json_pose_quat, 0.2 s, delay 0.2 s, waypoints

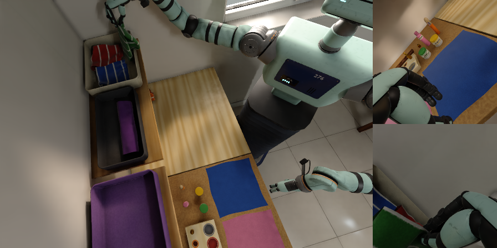R 341 -709 528, 25 -21 -94, 72 -61 33, 0, tips 12 29 105, 18 41 105, 4 42 105. L 427 169 122, 0 0 -100, -80 61 0, 26, tips 13 -20 104, 18 -59 105, 3 -59 105. Base. Camera 668 -94 955, -28 -28 -92, -59 81 -7
{"right": {"position": [0.341, -0.709, 0.528], "rotation": [0.150, 0.894, 0.416, 0.072], "gripper": 0.000, "thumb": [0.012, 0.029, 0.105], "index": [0.018, 0.041, 0.105], "middle": [0.004, 0.042, 0.105]}, "left": {"position": [0.427, 0.169, 0.122], "rotation": [0.002, -0.444, 0.896, 0.000], "gripper": 0.026, "thumb": [0.013, -0.020, 0.104], "index": [0.018, -0.059, 0.105], "middle": [0.003, -0.059, 0.105]}, "base": [0.000, 0.000, 0.000]}

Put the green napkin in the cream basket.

{"right": {"position": [0.357, -0.722, 0.513], "thumb": [0.014, 0.042, 0.101], "index": [0.017, 0.035, 0.103], "middle": [0.003, 0.039, 0.104]}, "left": {"position": [0.428, 0.170, 0.121], "rotation": [0.002, -0.448, 0.894, 0.001], "gripper": 0.027, "thumb": [0.013, -0.020, 0.105], "middle": [0.003, -0.058, 0.106]}}
